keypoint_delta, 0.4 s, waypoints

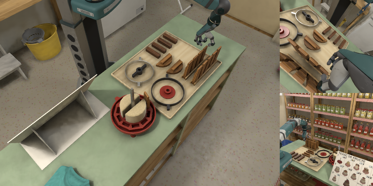R 365 849 890, 31 88 -36, -68 47 57, 22, tips 17 21 106, 17 73 108, 6 44 74. Base. Camera 992, 0 83 56, 100 0 0

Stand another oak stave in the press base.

R498538498497502502503498497t500504500i500496500m500499499 B500500500
